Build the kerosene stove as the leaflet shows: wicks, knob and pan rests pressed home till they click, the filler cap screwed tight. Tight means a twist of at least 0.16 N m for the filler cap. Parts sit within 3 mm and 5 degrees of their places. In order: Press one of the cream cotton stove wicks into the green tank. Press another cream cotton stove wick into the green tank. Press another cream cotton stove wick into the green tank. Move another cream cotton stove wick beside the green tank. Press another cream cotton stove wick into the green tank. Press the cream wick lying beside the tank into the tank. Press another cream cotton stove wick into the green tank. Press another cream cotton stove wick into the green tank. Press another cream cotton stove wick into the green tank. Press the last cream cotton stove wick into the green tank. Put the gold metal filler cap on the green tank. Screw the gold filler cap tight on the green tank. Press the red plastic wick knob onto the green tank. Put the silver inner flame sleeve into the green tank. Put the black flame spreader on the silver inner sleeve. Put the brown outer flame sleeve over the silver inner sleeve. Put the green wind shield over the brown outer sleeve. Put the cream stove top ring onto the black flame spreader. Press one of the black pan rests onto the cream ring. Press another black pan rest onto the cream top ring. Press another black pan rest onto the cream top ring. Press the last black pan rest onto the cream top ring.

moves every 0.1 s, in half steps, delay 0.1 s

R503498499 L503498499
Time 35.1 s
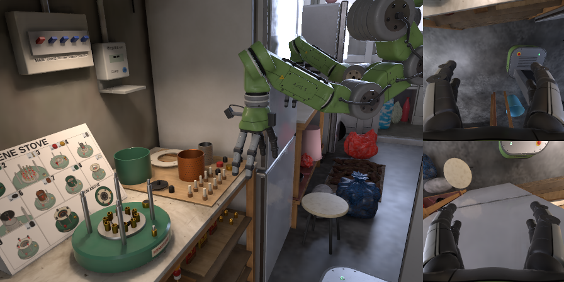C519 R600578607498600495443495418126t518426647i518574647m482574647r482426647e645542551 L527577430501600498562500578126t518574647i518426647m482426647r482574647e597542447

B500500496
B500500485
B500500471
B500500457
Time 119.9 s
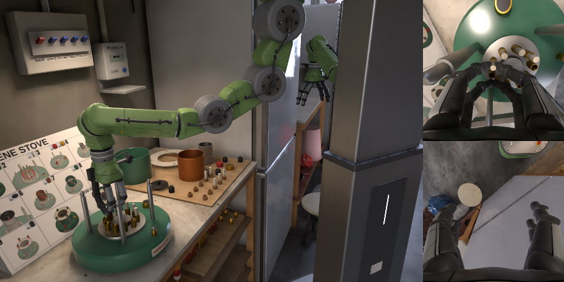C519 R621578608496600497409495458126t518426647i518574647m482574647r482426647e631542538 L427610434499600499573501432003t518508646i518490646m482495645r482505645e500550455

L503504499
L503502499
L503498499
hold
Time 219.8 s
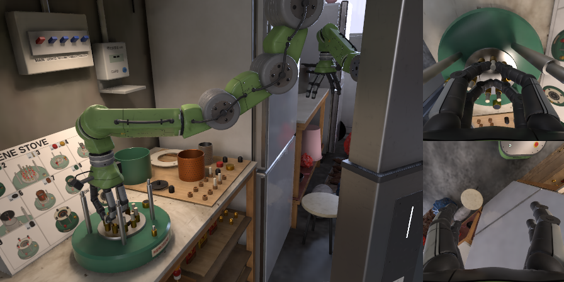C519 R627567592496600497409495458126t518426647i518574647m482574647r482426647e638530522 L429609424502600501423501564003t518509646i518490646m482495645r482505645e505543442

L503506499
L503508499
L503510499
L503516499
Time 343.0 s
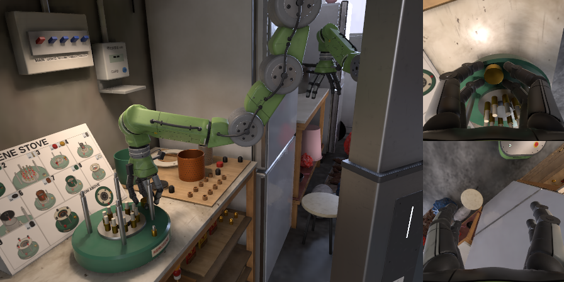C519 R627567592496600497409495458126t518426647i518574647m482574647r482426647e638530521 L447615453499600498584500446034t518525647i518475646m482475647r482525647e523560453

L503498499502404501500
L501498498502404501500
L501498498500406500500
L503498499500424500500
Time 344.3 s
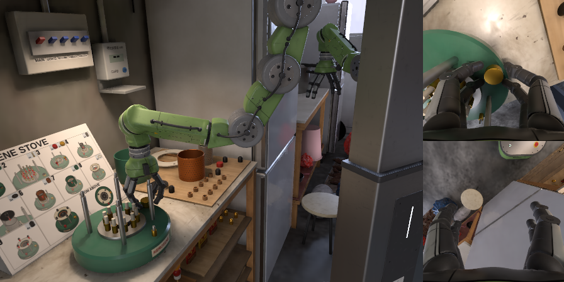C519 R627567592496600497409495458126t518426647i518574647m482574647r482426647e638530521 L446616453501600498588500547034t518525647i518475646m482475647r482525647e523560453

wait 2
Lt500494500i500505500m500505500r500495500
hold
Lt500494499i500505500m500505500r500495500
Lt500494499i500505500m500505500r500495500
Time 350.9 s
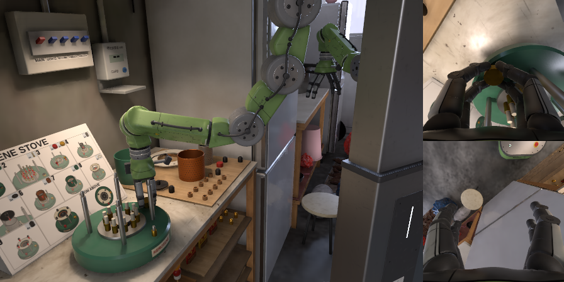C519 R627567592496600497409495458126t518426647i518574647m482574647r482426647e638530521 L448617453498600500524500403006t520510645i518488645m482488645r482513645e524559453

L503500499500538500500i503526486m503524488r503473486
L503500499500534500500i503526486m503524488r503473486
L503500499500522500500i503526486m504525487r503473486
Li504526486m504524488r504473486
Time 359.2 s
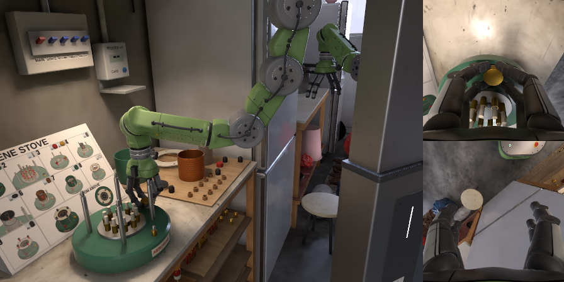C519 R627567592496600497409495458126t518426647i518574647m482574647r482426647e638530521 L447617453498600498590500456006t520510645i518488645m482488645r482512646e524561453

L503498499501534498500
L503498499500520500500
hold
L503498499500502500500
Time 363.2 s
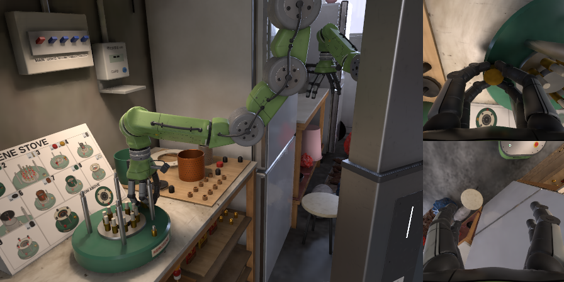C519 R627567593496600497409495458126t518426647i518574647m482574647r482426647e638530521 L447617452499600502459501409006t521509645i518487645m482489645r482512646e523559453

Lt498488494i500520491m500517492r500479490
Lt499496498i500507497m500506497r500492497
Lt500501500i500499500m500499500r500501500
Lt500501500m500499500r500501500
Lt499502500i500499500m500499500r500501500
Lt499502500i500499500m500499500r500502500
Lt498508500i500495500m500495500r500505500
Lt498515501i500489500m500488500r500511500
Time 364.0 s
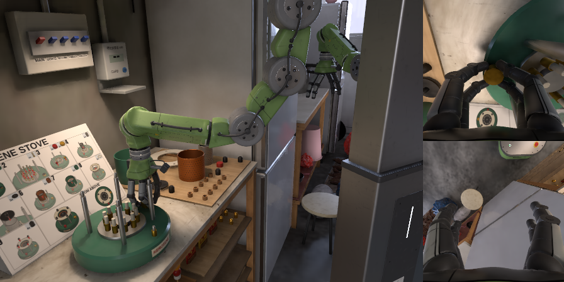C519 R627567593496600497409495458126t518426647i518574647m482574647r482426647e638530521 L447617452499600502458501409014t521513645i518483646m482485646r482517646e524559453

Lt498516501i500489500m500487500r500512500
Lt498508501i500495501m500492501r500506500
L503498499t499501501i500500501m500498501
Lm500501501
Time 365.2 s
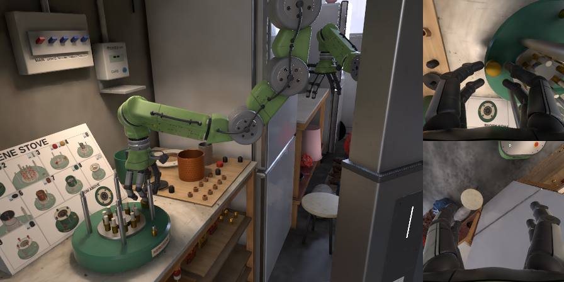C519 R627567592496600497409495458126t518426647i518574647m482574647r482426647e638530521 L447609452498600502458501409034t519525646i518475647m482475647r482526646e523558453

L501498498
L504496500t500503500i500497500m500497500r500502500
L512488511500504500500t500505500i500495500m500495500r500504500
L525480526500508500500
L540470543500512500500
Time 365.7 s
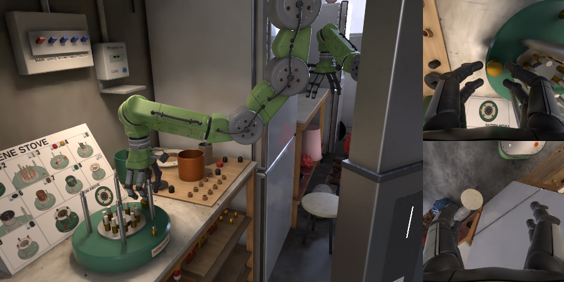C519 R627567592496600497409495458126t518426647i518574647m482574647r482426647e638530521 L449608454498600501456501410041t519529647i518472647m482471647r482528646e525558454

L549464556500516500500
L556466567500520500500
L560472573500522500500
L563484580501522498500
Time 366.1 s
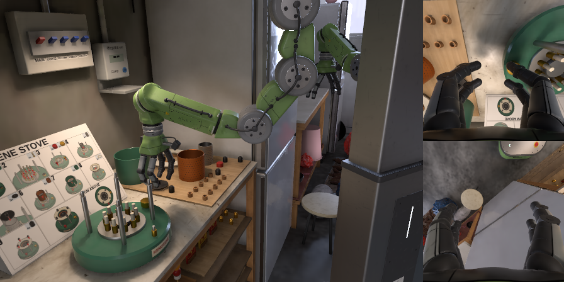C519 R627567593496600497409495458126t518426647i518574647m482574647r482426647e638530521 L459601467498600501445500416044t519530646i518470647m482470647r482530646e534559457

L562494581501524498500
L562498581501524498500
L562498581501524498500
L562500581501524498500
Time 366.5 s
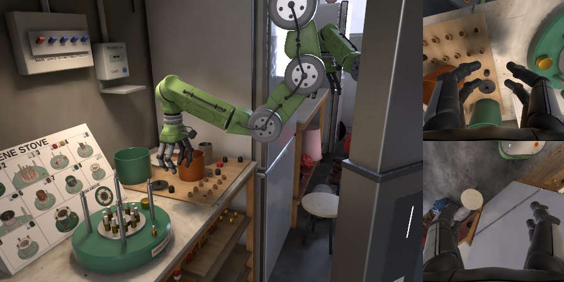C519 R627567593496600497409495458126t518426647i518574647m482574647r482426647e638530521 L472600484498600501432500427044t519530646i518470647m482470647r482530646e541559458

L563500582501526498500
L562498581503524499500
L562496581503524499500
L562496581501524498500
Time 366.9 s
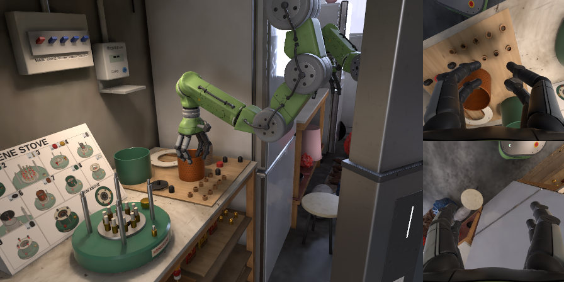C519 R627567593496600497409495458126t518426647i518574647m482574647r482426647e638530521 L485599502498600501419499441044t519530646i518470647m482470647r482530646e545560460

L562498581501524498500
L558500584503524499500
L553506585503522499500
L543514589501520498500
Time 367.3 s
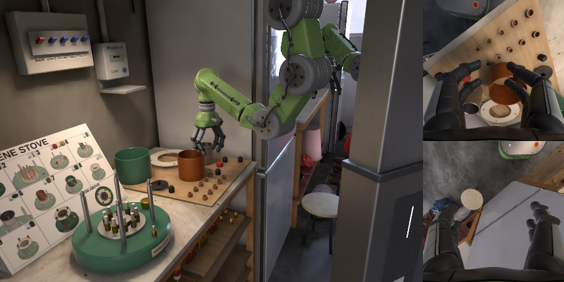C519 R627567593496600497409495458126t518426647i518574647m482574647r482426647e638530521 L498599520499600501410499456044t519530646i518470647m482470647r482530646e545560465

L535524592501516498500
L528534588503514499500
L525546577503512499500
L515556546
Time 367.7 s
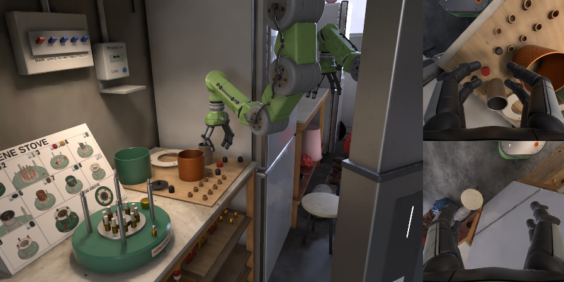C519 R627567593496600497409495458126t518426647i518574647m482574647r482426647e638530521 L504605537499600501406500466044t519530646i518470647m482470647r482530646e542560473

L506562517
L502552501
L499536497
L499518497503500499500
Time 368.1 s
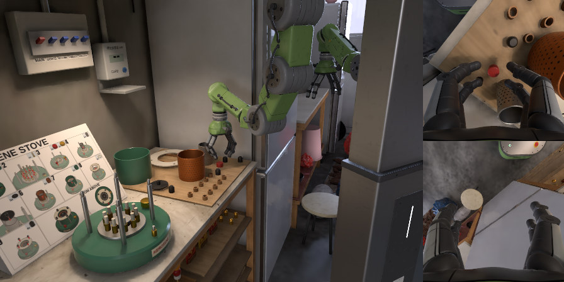C519 R627567593496600497409495458126t518426647i518574647m482574647r482426647e638530521 L506617543500600501405500469044t519530646i518470647m482470647r482530646e542561476

L499506497
hold
hold
hold
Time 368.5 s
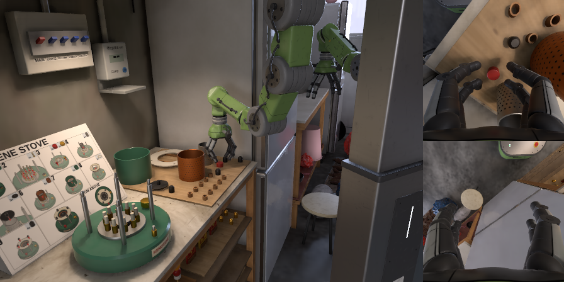C519 R627567593496600497409495458126t518426647i518574647m482574647r482426647e638530521 L506619543500600502405501469044t519530646i518470647m482470647r482530646e542562476

hold
L499500497
hold
L499498497
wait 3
L501512498t500499500i500503499m500503499r500498500
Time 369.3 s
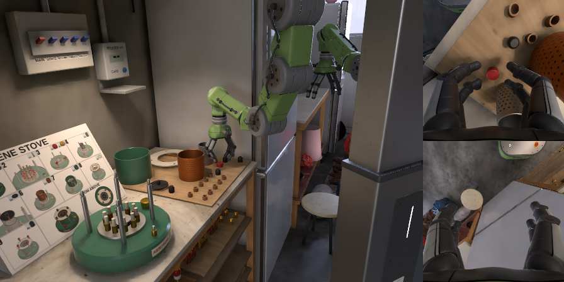C519 R627567593496600497409495458126t518426647i518574647m482574647r482426647e638530521 L506619543500600502405501469044t519530646i518470647m482470647r482530646e542562475

L504524498t500493499i500510498m500510498r500491499
L503528499t500498500i500503500m500503500r500498500
L500528500t500493498i500509498m500510498r500490498
L499524497t500502501i500496501m500496501r500503501
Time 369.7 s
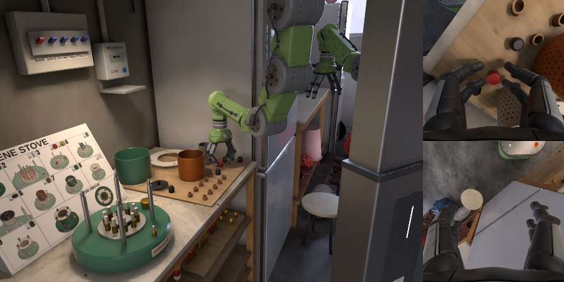C519 R627567593496600497409495458126t518426647i518574647m482574647r482426647e638530521 L506625543500600502405501469032t519525646i518477646m482477646r482524646e542562475

L501516498
L501508498r500506501
L501504498
L502502497r500501500
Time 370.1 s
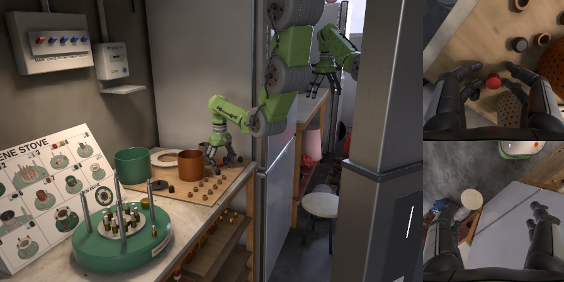C519 R627567593496600497409495458126t518426647i518574647m482574647r482426647e638530521 L506628543500600502405501469039t519527647i518473647m482472647r482528646e542563475

hold
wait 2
Lt500494499i500505500m500505500r500495500
Lt500494500i500510500m500510500r500489500
Lt500494500i500505500m500505500r500494500
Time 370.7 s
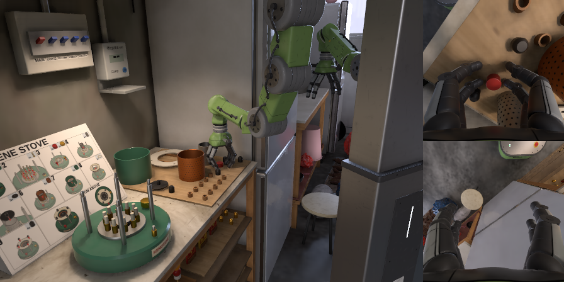C519 R627567593496600497409495458126t518426647i518574647m482574647r482426647e638530521 L506628543500600502405501469034t519524647i518475647m482474647r482526646e542563475

Lt500495500i500505500m500505500r500495500
Lt500496498i500506498m500507498r500493498
Lt500488495i500519492m500521492r500480492
Lt500481491i500529486m500532485r500468485
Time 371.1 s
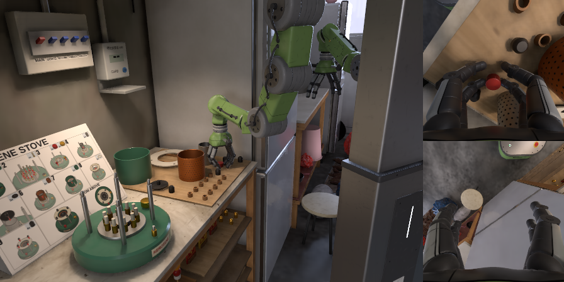C519 R628567593496600497409495458126t518426647i518574647m482574647r482426647e638530521 L506628543500600502405501469018t519518645i518483645m482479647r482521646e542563475

Lt500483492i500524487m500532484r500468484
Lt500492496i500511494m500529486r500471486
Lt500496498i500505498m500524489r500476489
L501496498t500499500i500501501m500519493r500481493
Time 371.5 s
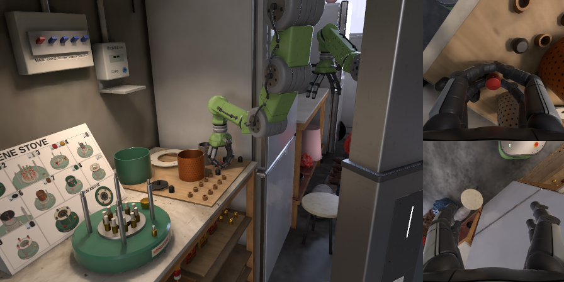C519 R627567593496600497409495458126t518426647i518574647m482574647r482426647e638530521 L506628543500600502405501469000t519509642i518497640m482481646r482519646e542563475

L501482498t500500501i500499501m500517494r500483494
L501464498t500501500i500499500m500516494r500484494
L498446487t500508504i500486506m500503501r500498501
L498438471r500497501
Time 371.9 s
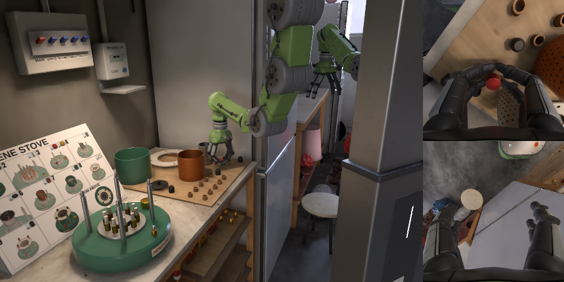C519 R627567593496600497409495458126t518426647i518574647m482574647r482426647e638530521 L507623542500600502405501469000t519510643i518495641m482480646r482520646e542563475

L501444445m500504500
L502454425m500505499r500494499
L498462416m500506499
L492468413m500507498r500493498
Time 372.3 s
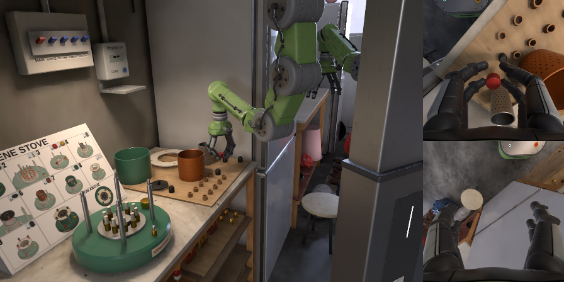C519 R628567592496600497409495458126t518426647i518574647m482574647r482426647e638530521 L506610528500600503405501469019t519517647i518483647m482479648r482521648e547563464

L482478414498496499500r500493498
L473486413498492499500m500508498r500492498
L466492414497490501500m500508498
L463498416497490501500m500509497r500491497
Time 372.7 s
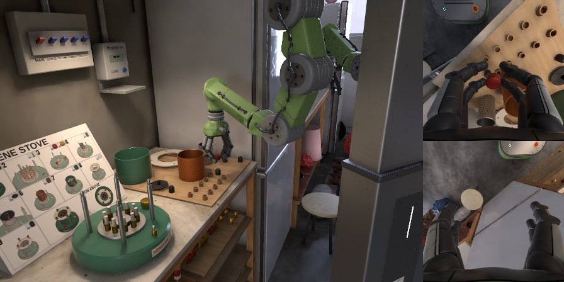C519 R627567593496600497409495458126t518426647i518574647m482574647r482426647e638530521 L501607510500600503407501464019t519517647i518483647m482480648r482521648e552563455

L461500415497490501500r500490497
L462500414497490501500m500510497
L461498415499490502500m500510497r500489496
L459496414499488502500m500511496
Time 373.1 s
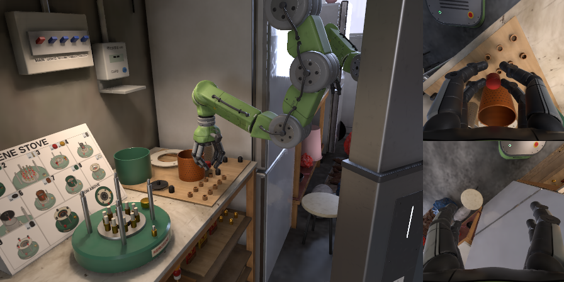C519 R627567593496600497409495458126t518426647i518574647m482574647r482426647e638530521 L494607494500600503409501458019t519517647i518483647m482480648r482520648e555562453

L460498413497488501500r500489496
L462500414497490501500m500512496r500488496
L461498415499490502500
L462498414499488502500m500512496
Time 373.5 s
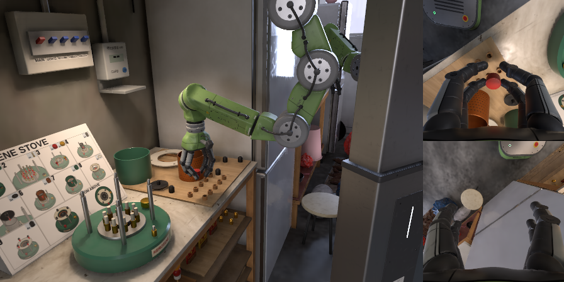C519 R627567593496600497409495458126t518426647i518574647m482574647r482426647e638530521 L484606474500600503413501450019t519517647i518483647m482480647r482520647e556562453

L467496409497486501500m500513496r500487495
L473496406497486501500
L480496406497484501500m500513495r500486495
L485498406497482501500m500514495
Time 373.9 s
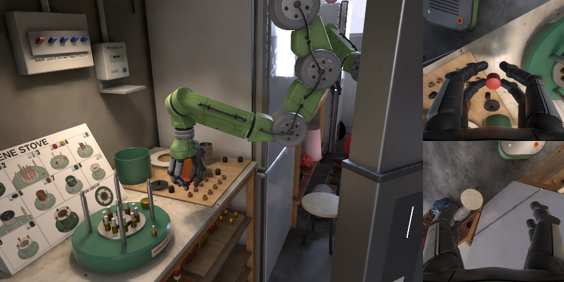C519 R627567593496600497409495458126t518426647i518574647m482574647r482426647e638530521 L479606458499600503418501442019t519517647i518483647m482480647r482520647e553561453

L486498407497482501500r500486495
L486498407498482499500m500515495r500485495
L485498406498482499500
L482498407497484501500r500484495
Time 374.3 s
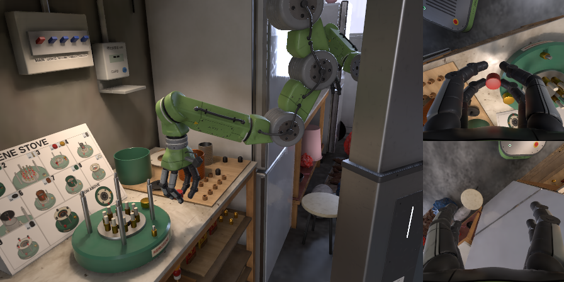C519 R627567593496600497409495458126t518426647i518574647m482574647r482426647e638530522 L475605436499600503428501431019t519517647i518483647m482480647r482520647e547560452

L470498411497490501500m500516494
L462498418499494502500r500484494
L460498429m500517494r500483494
L462500441
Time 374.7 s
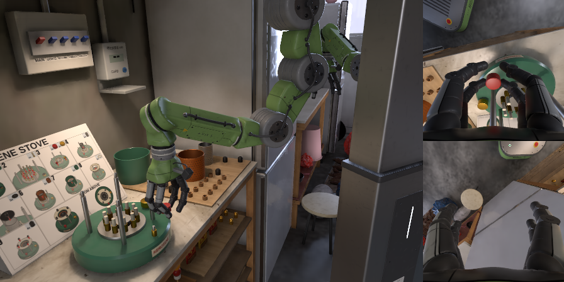C519 R627567592496600497409495458126t518426647i518574647m482574647r482426647e638530522 L468605419499600503432501427019t519517647i518483647m482480647r482520647e537559447

L471498458m500517494
L481498473r500482494
L492498486m500518494
L500498496m500518493r500482493
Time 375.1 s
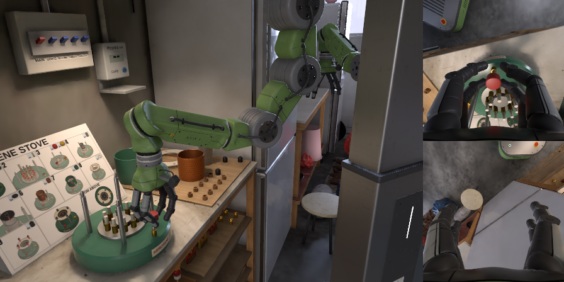C519 R627567592496600497409495458126t518426647i518574647m482574647r482426647e638530522 L463605412499600502432501427019t519517647i518483647m482480647r482519647e531558443

Lm500519493
Lr500481493
hold
Lm500520493
hold
L503500499r500480493
Lm500521492r500480492
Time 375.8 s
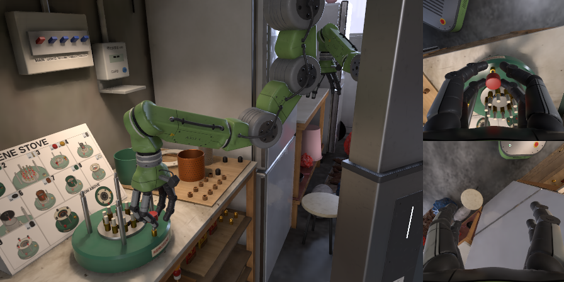C519 R627567592496600497409495458126t518426647i518574647m482574647r482426647e638530522 L463605412498600502432500427019t519517647i518483647m482481647r482519647e532558444

hold
L503498499r500479492
hold
L503502499m500522492
L502508501
L502512501m500522491r500478491
L503514499
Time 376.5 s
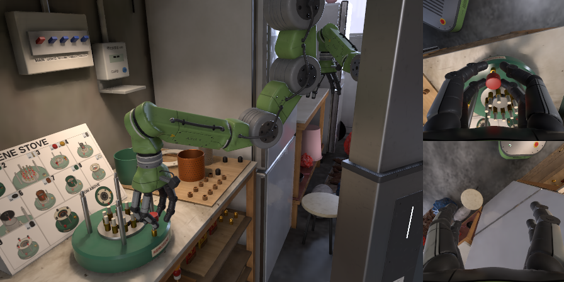C519 R627567592496600497409495458126t518426647i518574647m482574647r482426647e638530522 L463607413499600502432500427019t519517647i518483647m482481647r482519647e532558444

L503512499m500523491
L503508499r500477491
L503504499500500500500
L501500498m500523490
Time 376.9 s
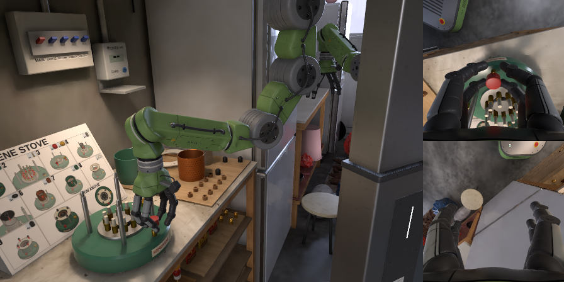C519 R627567592496600497409495458126t518426647i518574647m482574647r482426647e638530522 L463609413499600502432500427019t519517647i518483647m482481647r482519647e532559444

Lm500524490
Lr500476490
hold
L503500499
L504504498
L504504498r500475490
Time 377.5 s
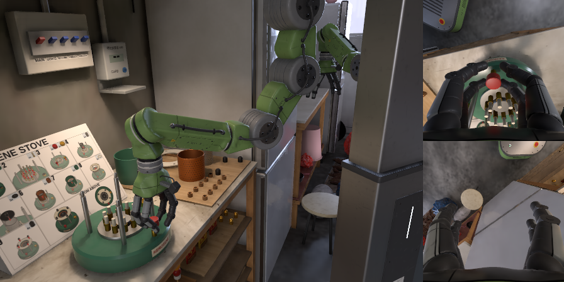C519 R627567592496600497409495458126t518426647i518574647m482574647r482426647e638530522 L463610413499600502432500427019t519517647i518483647m482481647r482519647e532559444

Lm500525489
Lr500475489
hold
Lr500474489
L503502499m500526489
L503504499
